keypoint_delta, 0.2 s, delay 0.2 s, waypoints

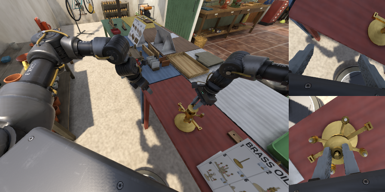R 289 501 367, -25 97 -2, -10 0 100, 21. L 7 436 448, 38 87 30, 62 0 -79, 84. Base. Camera 710, 0 75 66, 100 0 0

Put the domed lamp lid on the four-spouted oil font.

R500532502496499520501499477 L500501500500500501501499502
